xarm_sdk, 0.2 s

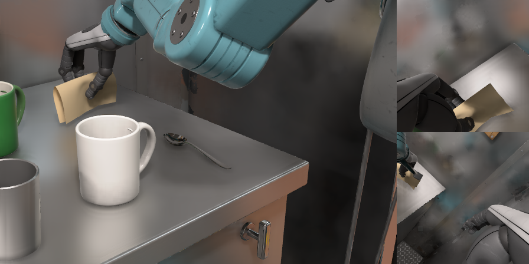R 398 -96 216, 0 0 -100, 100 0 0, 96, tips 15 -12 123, 21 106 124, 4 106 125. L 609 184 46, 15 5 -99, -93 -33 -16, 0, tips 16 -41 122, 20 -55 124, 4 -55 124. Camera -209 740 400, 65 -65 -40, -70 -71 2
right.set_servo_cartesian([398.1, -96.5, 215.9, -180.0, 0.0, 90.0])
right.set_gripper_position(850)
right.move_thumb(15.0, -12.0, 123.1)
right.move_index(21.2, 105.6, 124.3)
right.move_middle(4.0, 106.3, 125.3)
left.set_servo_cartesian([608.6, 184.4, 46.4, -170.9, -0.1, -70.5])
left.set_gripper_position(0)
left.move_thumb(15.7, -40.9, 122.3)
left.move_index(20.4, -54.8, 124.2)
left.move_middle(4.4, -55.2, 124.0)

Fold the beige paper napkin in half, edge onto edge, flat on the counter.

right.set_servo_cartesian([398.2, -96.6, 215.8, -180.0, 0.0, 90.0])
left.set_servo_cartesian([616.6, 186.7, 47.2, -161.4, 0.1, -70.5])
left.set_gripper_position(3)
left.move_thumb(15.9, -44.6, 121.1)
left.move_index(20.7, -52.1, 123.0)
left.move_middle(4.4, -55.1, 123.7)
